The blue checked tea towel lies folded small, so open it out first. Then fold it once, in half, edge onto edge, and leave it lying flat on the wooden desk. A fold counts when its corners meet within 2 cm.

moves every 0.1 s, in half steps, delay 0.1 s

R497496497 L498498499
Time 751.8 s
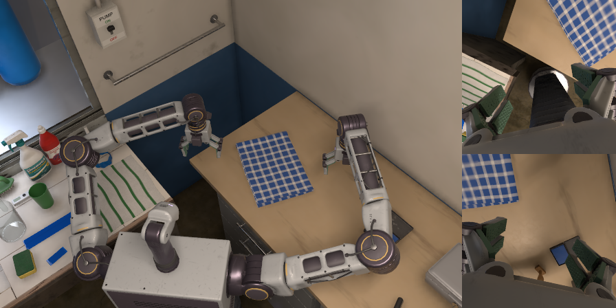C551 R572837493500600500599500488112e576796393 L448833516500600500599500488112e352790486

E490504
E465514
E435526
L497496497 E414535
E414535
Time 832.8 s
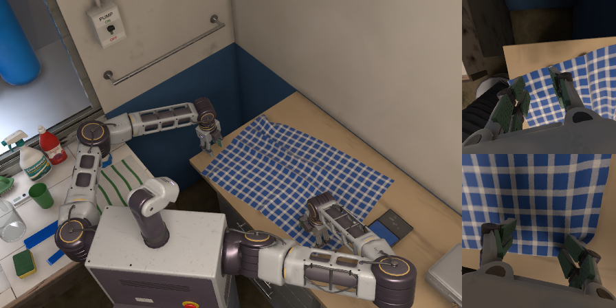C551 R543880456494599511549513414088e576778364 L449867545500600507564495576030e359787497

R494506502 L457566460493500508500
L474560474
L487544487
L496520495
L497504497
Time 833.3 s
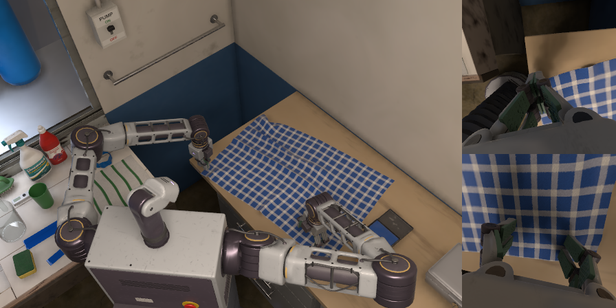C551 R543882456494599511549513414088e577778365 L441882537496600503564500577000e356792496

hold
hold
hold
R499500498 L499500498
R499502498 L499502498
R499502498 L499504498
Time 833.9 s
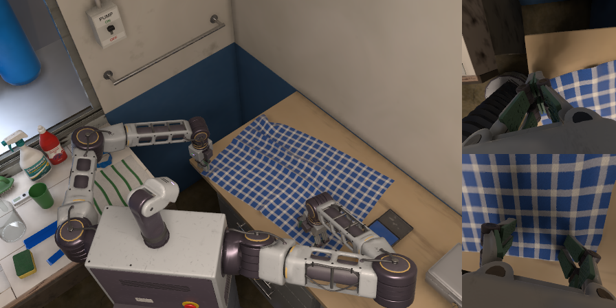C551 R543882456494599511549513414088e577778365 L442882537496600503564500577000e356793496

R499502498 L499502498
R499502498 L497502497
R499502498 L496502498
R496502498 L496502498
R499496498 L499498498
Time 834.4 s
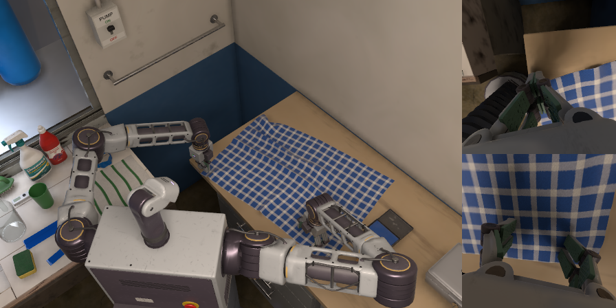C551 R543883456494599511549513414088e577779366 L441884537496600503564500577000e356793496

R499496498 L499496498
hold
hold
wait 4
L497500497
L497502497
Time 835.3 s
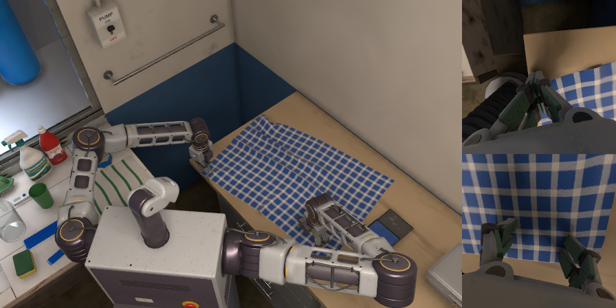C551 R543883456494599511549513414088e577779366 L442884537496600503564500577000e356793496

L496504498
L497504500
L499498498
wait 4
L496498498
hold
hold
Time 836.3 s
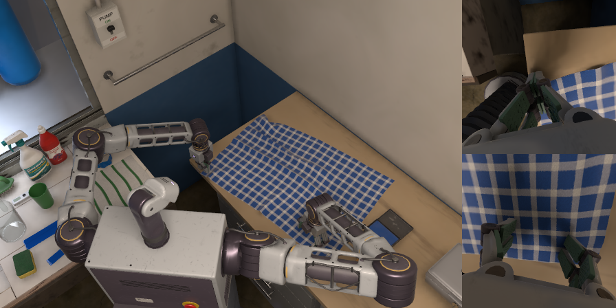C551 R543883456494599511549513414088e577779366 L441885537496600503564500576000e356794496

hold
R500498497 L497500500
R503498495 L494500502
R504498492 L490500503
R505498491 L488500504
R505498491 L489500506
R505498493 L491500505
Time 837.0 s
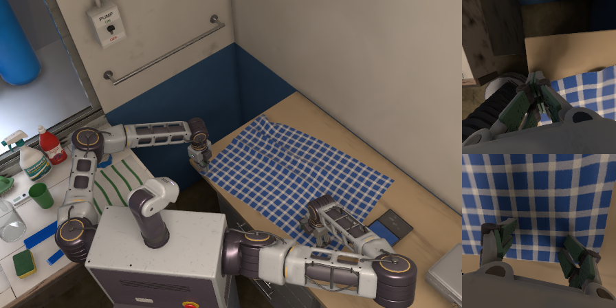C551 R545883455494599511549513414088e576777365 L440885539496600503564500576000e355794496

R502494496 L494496502
R500488497 L496490501
R499488498 L497488500
hold
hold
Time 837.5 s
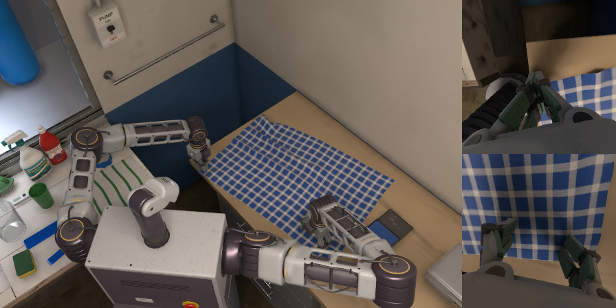C551 R545882454494599511549513414088e576777363 L439884539496600503564500577000e355793496

R499492498 L499492498500500500514
R501468502 L500472500
R506442508500502500500 L503448503502500499535
R518428516497508500500 L512434511
R532428521496516498497 L522436518500502497517
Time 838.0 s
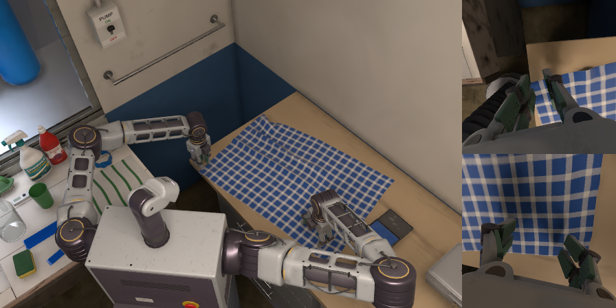C551 R547872456494599511547512412088e574775360 L441874541497600504564499577035e355789496

R539446520493524498500 L530452522501502494500
R541466516490530498497 L533472522501500494506
R540478511490534498500 L535482521502500493500
R538482508493536498497 L533486519503500495504
R533484506493536498500 L529486520503500495500
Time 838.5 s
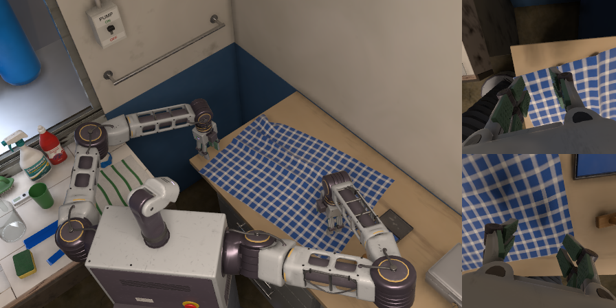C551 R559862461498600504520505402080e575776362 L450867548501600505565496576052e362788497

R533486506493534498500 L531486519504500492504
R534490511495534497500e511520520 L532488521505500493500
R536494512496534498496 L530490522506500495504
R535496518499534498500 L533490525508500494500
R535496521499536498500 L533488528508500494500
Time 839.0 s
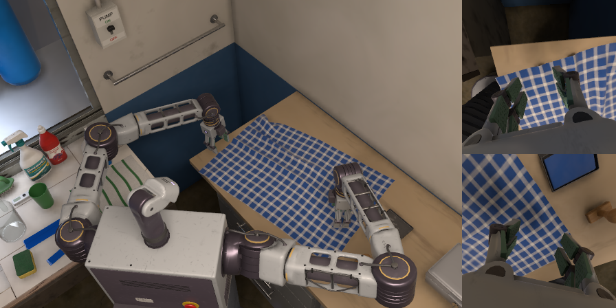C551 R569861465500600500487500401076e577779367 L460864554507599509564489576060e370789497

R532496521500536500500 L531490526507500492500
R532496521502534499496 L531492526507500492505
R533496522502534499500 L530492527508500494500
R533496522502536499500 L533490528508500494503
R532498523502536499500 L533492528509500492500
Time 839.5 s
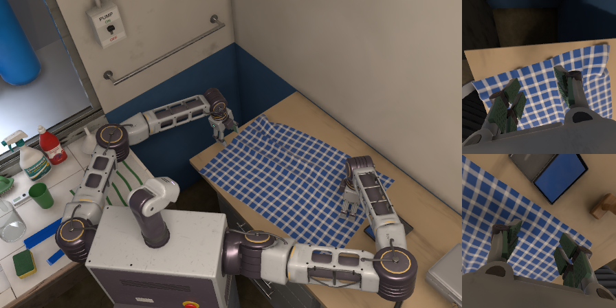C551 R580861472500600500451500413072e579782372 L470862564513598515563480575068e380791496

R532498523500534497497 L531492526509500492500
R524496517499526498500 L522492521506500495500
R516496510500518500500 L514494514505500496500
hold
R499494498502502499500 L499496498
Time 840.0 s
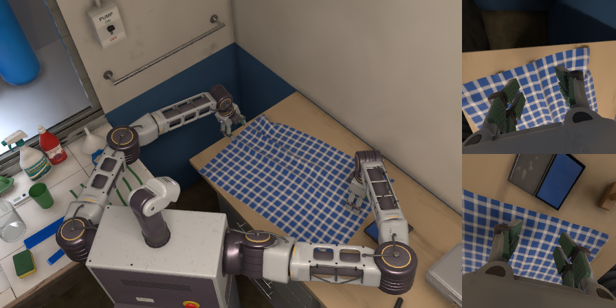C551 R585861476500600499436499423069e580785376 L476862568517597519563475574068e386793495

hold
hold
R503522497 L503516503
R509550498 L506538511
R507572497 L507560512
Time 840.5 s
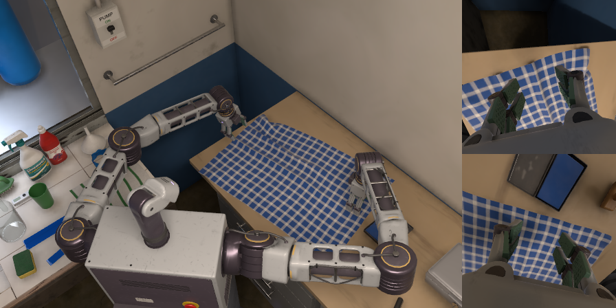C551 R586866476500600500436500424069e581786377 L476866570517597519563475574068e390796494

R505578496 L505568509501500502500
R502562496 L500558503
R497540497 L496540498
R496516495 L495518497
L496502495
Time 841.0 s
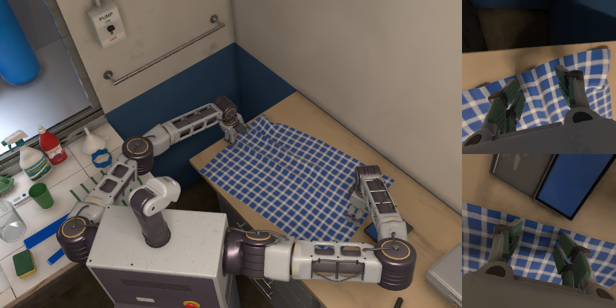C551 R587882475500600500436500424069e581788380 L478880572516597519563475574068e396803491

R497496497
hold
hold
hold
L496496495
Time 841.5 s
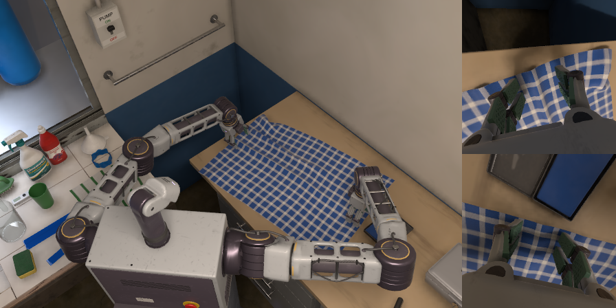C551 R587882475500600500436500424069e581788380 L478880571516597519563475574068e397803491

hold
hold
hold
R497498500 L498496494
R497500500 L498500491
R497502500 L498502491
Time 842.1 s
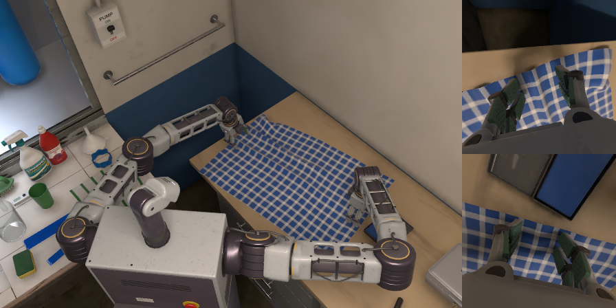C551 R587882476500600500436500424069e581789381 L478880571516597519563475574068e396803491

R496502498 L497502493
R497502497 L496500495
R499500498 L497502497
R499500498 L497502497
R497502500 L496502495
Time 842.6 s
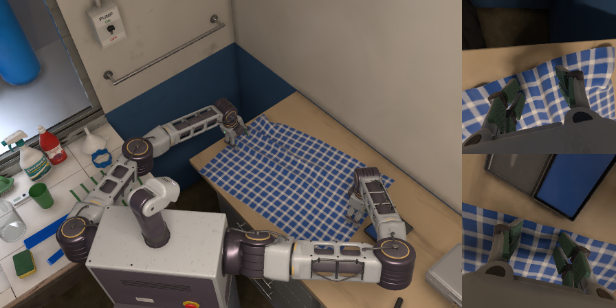C551 R587883476500600500436500424069e581789381 L478882571516597519563475574068e397804491

R497502500 L496502495
R497496497 L496494495
L497492497
hold
hold
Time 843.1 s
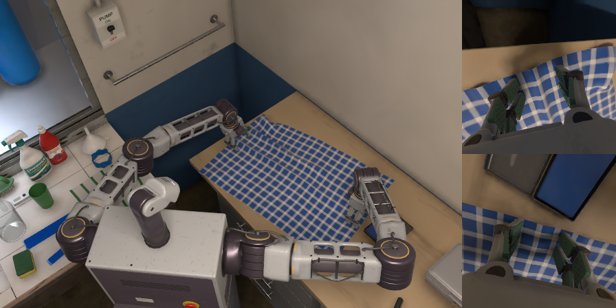C551 R587884476500600500436500424069e581789381 L478882571516597519563475574068e397804491

hold
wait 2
L495498497
L495502497
L495502497
L496502495
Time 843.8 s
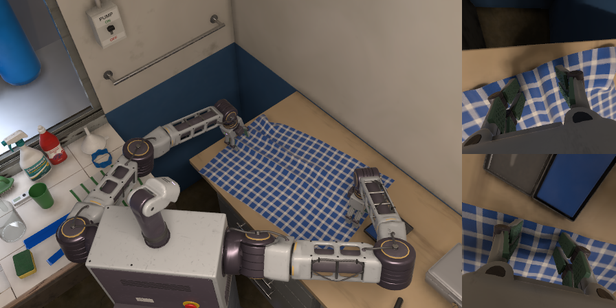C551 R587884475500600500436500424069e581789381 L478883571516597519563475574068e396805491

L496496495
hold
hold
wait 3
L496498498
L495500497499498498500
